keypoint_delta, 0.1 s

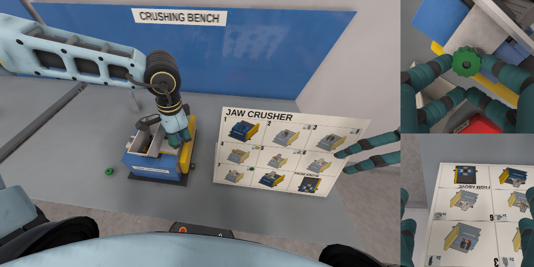R 387 271 123, 0 100 0, -100 0 9, 112, tips 19 -66 131, 19 66 131, -19 66 131, -19 -66 131. L -74 357 251, 0 100 0, -51 0 86, 23, tips 19 19 131, 19 -20 131, -19 -8 127, -19 6 126. Camera 542, 0 80 61, 100 0 0

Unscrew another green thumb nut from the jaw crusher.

R500500500t500500500i500500500r500500500 L502499494512501510488501491t500502500i500498500m500498500r500502500
